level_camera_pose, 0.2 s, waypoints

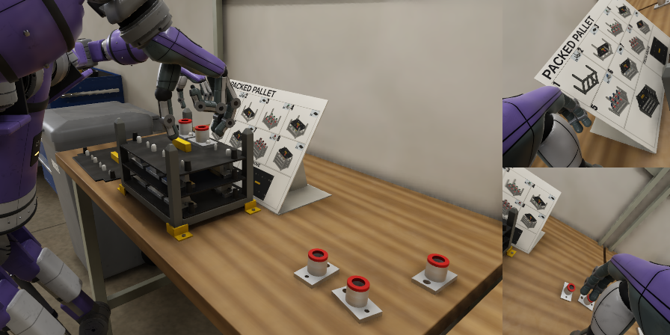R -77 145 533, 0 100 0, 90 0 44, 50, tips 15 14 124, 24 80 126, 7 79 125, -10 40 66. L -184 264 1251, 1 100 0, -100 1 9, 54, tips 15 -12 124, 24 -82 125, 6 -81 125, -10 -40 66. Base. Camera 451, 0 36 93, 100 0 0
R481536383500600500590500544050t500500500i500500500m500500500r500500500 L454566563501600500400501509054t500500500i500500500m500500500r500500500 B500500500

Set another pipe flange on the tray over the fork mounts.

R481536383500600500590501544050t500501500 L452573574501600500400501508054i500499500
